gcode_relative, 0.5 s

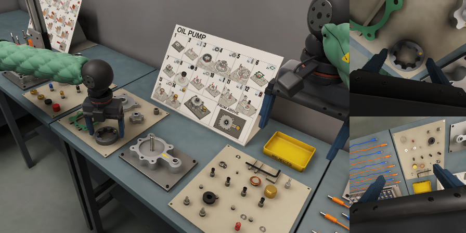R 664 -324 1081, 0 0 -100, 0 100 0, 110. L 627 200 811, 0 0 -100, 57 -82 0, 89. Base. Camera 251 -380 1388, 62 50 -61, 64 -77 3

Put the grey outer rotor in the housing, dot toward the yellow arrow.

T2 G91 G1 X0.1 Y-0.2 Z-3.1 A0.1 B0.2 C0.0 S81.5
